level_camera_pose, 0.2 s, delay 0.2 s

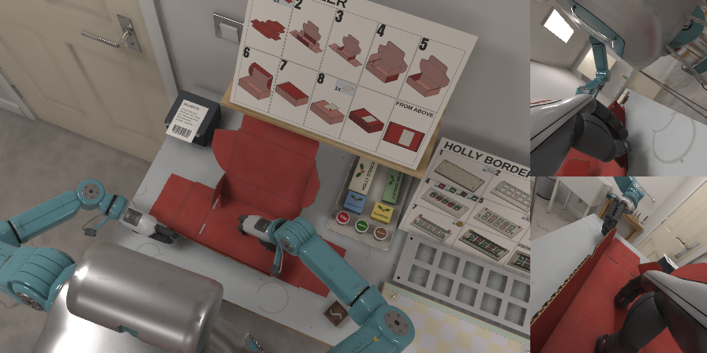R -19 1404 414, 0 100 1, -80 -1 60, 60, tips 16 9 124, 21 83 125, 4 83 125. L -249 1389 413, 55 83 -7, -73 52 45, 4, tips 15 -37 124, 21 -56 125, 4 -56 125. Base. Camera 2281, 0 92 39, 100 0 0
R495851354500600501420499560060t500500500i500500500m500500500 L438847353555583493427552545004t500500500i500500500m500500500 B500500500

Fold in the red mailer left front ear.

R495853353499600501420499560059t499501500m500501500 L441844361551585486425552540004i500499500m499500501
